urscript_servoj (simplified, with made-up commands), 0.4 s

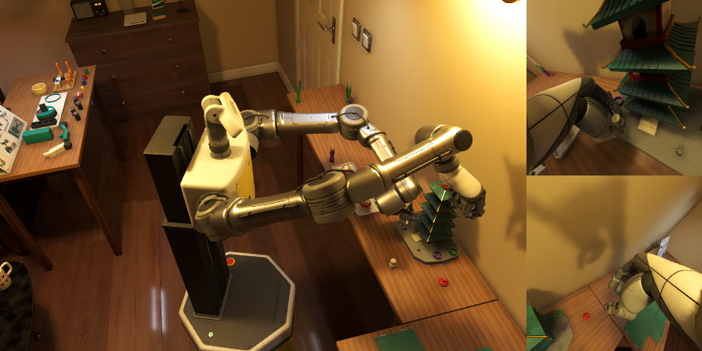R joints 119 42 -100 56 -89 82 -101, 778 -135 1121, 8 10 -99, 75 -66 0, 27, tips 15 29 134, 25 72 135, 7 73 135, -11 44 71. L joints 92 26 -86 73 -115 101 -41, 685 50 829, 18 -4 -98, -31 -95 -2, 17, tips 16 -33 134, 26 -66 135, 7 -66 135, -11 -46 60. Torso joints 584. Base. Camera 424 -972 1995, -17 71 -68, 98 16 -8
right: servoj([2.0762, 0.7297, -1.7509, 0.9724, -1.5550, 1.4244, -1.7609])
right: rq_move(188)
right: set_thumb([0.015, 0.029, 0.134])
right: set_index([0.025, 0.072, 0.135])
right: set_middle([0.007, 0.073, 0.135])
right: set_ring([-0.011, 0.044, 0.071])
left: servoj([1.6078, 0.4603, -1.4970, 1.2768, -2.0079, 1.7645, -0.7168])
left: rq_move(213)
left: set_thumb([0.016, -0.033, 0.134])
left: set_index([0.026, -0.066, 0.135])
left: set_middle([0.007, -0.066, 0.135])
left: set_ring([-0.011, -0.046, 0.060])
set_torso([0.584])
set_base([0.000, 0.000, 0.0000])

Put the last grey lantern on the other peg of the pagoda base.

right: servoj([2.0741, 0.7399, -1.7532, 1.0060, -1.5601, 1.4192, -1.7367])
right: rq_move(186)
right: set_thumb([0.015, 0.028, 0.134])
right: set_index([0.025, 0.073, 0.136])
left: servoj([1.6154, 0.4668, -1.4937, 1.2811, -2.0024, 1.7698, -0.7209])
left: rq_move(187)
left: set_thumb([0.015, -0.029, 0.134])
left: set_index([0.026, -0.073, 0.135])
left: set_middle([0.007, -0.072, 0.136])
left: set_ring([-0.011, -0.043, 0.070])
